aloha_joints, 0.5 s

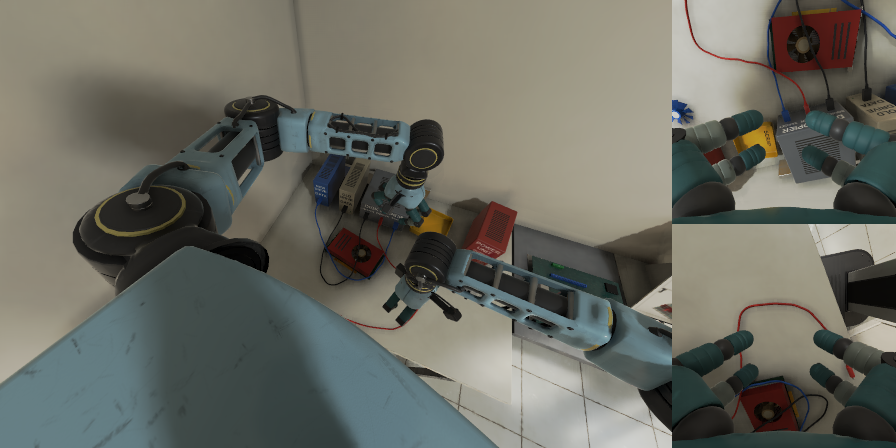R joints 74 15 -103 108 -109 87 107, 318 -10 123, -2 -14 -99, -99 17 -1, 50, tips 19 -34 117, 19 33 117, -19 33 117, -19 -33 117. L joints 73 40 -82 103 77 -90 -28, 460 138 201, 0 0 -100, 0 100 0, 33, tips 19 25 109, 19 -24 109, -19 -25 109, -19 25 109. Torso joints 803. Base. Head 40 58. Camera 107 45 689, 40 34 -85, 64 -77 0
[1.280, 0.703, -1.435, 1.797, 1.339, -1.567, -0.492, 0.29, 0.019, 0.025, 0.109, 0.019, -0.024, 0.109, -0.019, -0.025, 0.109, -0.019, 0.025, 0.109, 1.284, 0.253, -1.796, 1.885, -1.902, 1.520, 1.861, 0.45, 0.019, -0.034, 0.117, 0.019, 0.033, 0.117, -0.019, 0.033, 0.117, -0.019, -0.033, 0.117, 0.803, 0.000, 0.000, 0.000, 0.698, 1.013]

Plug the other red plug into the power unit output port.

[1.280, 0.702, -1.435, 1.795, 1.339, -1.567, -0.493, 0.29, 0.019, 0.025, 0.109, 0.019, -0.024, 0.109, -0.019, -0.025, 0.109, -0.019, 0.025, 0.109, 1.109, -0.104, -2.026, 1.709, -2.086, 1.452, 1.684, 0.31, 0.019, -0.025, 0.110, 0.019, 0.025, 0.110, -0.019, 0.025, 0.110, -0.019, -0.025, 0.110, 0.803, 0.000, 0.000, 0.000, 0.698, 1.013]
